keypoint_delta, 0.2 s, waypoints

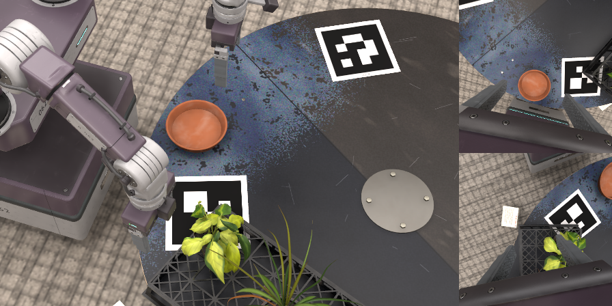R -110 1238 618, 1 100 8, 42 -8 91, 80. L 26 1213 1003, 0 100 0, -24 0 -97, 110. Camera 1718, 2 85 53, 100 -2 0

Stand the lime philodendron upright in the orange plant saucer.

R492517483491506542525483518 L517500537512500498488499503
